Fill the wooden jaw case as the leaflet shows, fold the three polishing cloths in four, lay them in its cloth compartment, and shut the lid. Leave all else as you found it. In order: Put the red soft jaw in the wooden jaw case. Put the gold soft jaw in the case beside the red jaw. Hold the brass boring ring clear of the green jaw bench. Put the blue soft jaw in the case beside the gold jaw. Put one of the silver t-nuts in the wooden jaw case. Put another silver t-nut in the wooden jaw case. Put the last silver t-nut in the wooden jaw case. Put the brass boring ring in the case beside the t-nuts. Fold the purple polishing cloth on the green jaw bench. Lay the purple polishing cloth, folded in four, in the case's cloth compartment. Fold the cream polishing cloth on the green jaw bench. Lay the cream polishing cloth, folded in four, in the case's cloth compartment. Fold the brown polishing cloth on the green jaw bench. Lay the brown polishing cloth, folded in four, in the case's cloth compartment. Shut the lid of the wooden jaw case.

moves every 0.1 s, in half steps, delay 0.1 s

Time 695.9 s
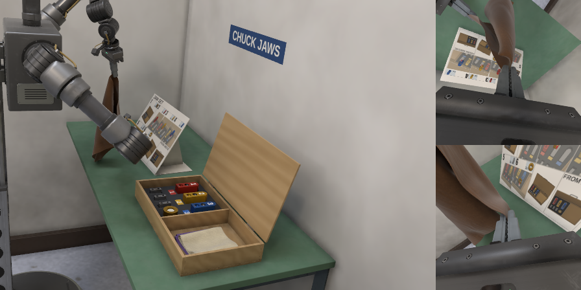C521 R418684714497545589600507500002e448642596 L401619735507596527435484574002e373517762

R497482468482486507500 L487504500498506509500
R496478465482486507500 L486504502498504509500
R495480464482486507500 L486504502498506509500
R495478464481486508500 L486504502498506509500
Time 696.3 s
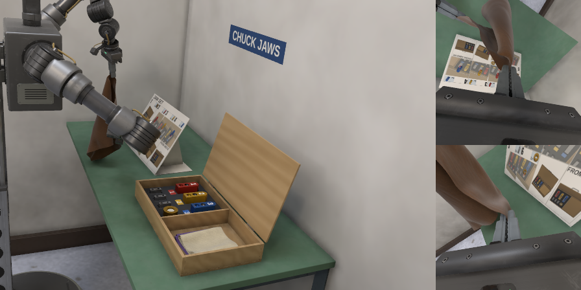C521 R417680708488554584599512507002e454632594 L399620736503596526439481577002e373518763

R495476464481486508500 L486506499498506509500
R495476464481486508500 L486506499500506510500
R496474462480484507500 L486508499500506510500
R496474462480484507500 L488508499499506512500
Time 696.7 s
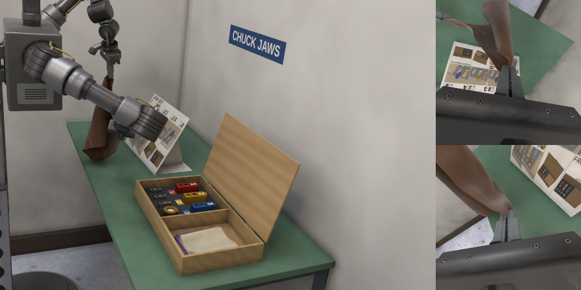C521 R416676701478562575597518514002e459620593 L396621736498597526443478579002e373519764

R494472461480484507500 L487508498497506510500
R493472462480486510500 L487508498497506510500
R495472464478484509500e517434510 L487508498498506509500e504502495
R493472462480484507500e514438511 L488510496500506510500
